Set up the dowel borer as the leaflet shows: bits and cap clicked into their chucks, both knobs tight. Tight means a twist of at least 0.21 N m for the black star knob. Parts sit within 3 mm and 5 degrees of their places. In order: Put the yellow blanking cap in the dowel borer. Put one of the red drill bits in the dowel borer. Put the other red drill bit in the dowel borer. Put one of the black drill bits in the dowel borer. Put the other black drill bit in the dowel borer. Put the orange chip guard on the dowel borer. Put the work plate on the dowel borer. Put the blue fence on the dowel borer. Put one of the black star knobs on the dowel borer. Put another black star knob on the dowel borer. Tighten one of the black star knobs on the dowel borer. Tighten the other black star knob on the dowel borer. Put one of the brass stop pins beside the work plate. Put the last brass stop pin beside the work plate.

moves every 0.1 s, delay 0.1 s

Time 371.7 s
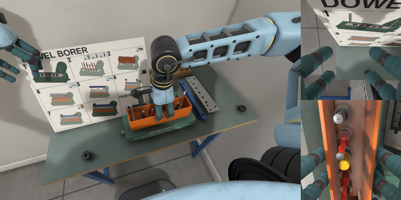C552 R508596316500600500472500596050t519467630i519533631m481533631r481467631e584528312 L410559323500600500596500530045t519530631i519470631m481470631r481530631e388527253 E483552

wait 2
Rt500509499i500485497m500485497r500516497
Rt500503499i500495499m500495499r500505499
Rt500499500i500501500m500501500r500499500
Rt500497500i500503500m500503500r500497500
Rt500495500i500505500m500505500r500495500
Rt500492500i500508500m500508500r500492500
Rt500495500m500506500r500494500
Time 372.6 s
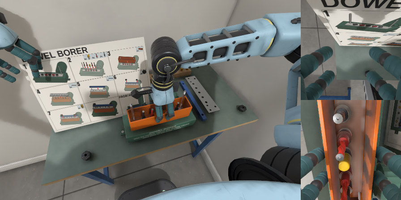C552 R508597316500600500472500596057t519463630i519536631m481536631r481463631e584528312 L410559323500600500596500530045t519530631i519470631m481470631r481530631e388527253 E483552

Ri500504500
Rr500499500
hold
R500496499
R500481499
R502464501501502500500t500499500i500501500m500501500r500499500
R512448508501512500500
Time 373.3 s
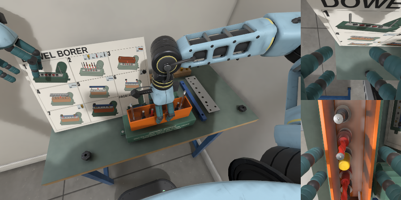C552 R508596316500600500472500596068t519458630i519542631m481542631r481458631e584528312 L410559323500600500596500530045t519530631i519470631m481470631r481530631e388527253 E483552

R524442517500523500500e521486482
R541451529500532500500e531494478
R554466539499536500500e536504477
R564482546499537499500e536513478
R568492550500538499500e532517480
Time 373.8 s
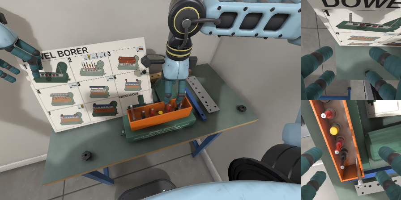C552 R519576324499600501501500600069t519457630i519543631m481542631r481457631e594525305 L410559323500600500596500530045t519530631i519470631m481470631r481530631e388527253 E483552

R569498551500538499500e528518482
R569502551500538499500e522517485
R568511549500538499500
R564523547500539498500
R555542539501539498500
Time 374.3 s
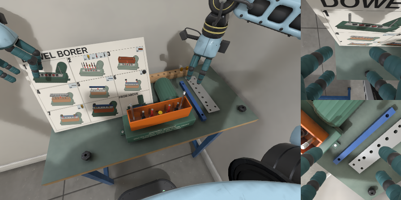C552 R545575345498600499551501586069t519457630i519543631m481542631r481457631e605532297 L409559323500600500596500530045t519530631i519470631m481470631r481530631e388527253 E483552

R544558531501538498500
R531569521501536498500
R520572513501534499500e501515503
R511565506501530499500
R506554502501524499500
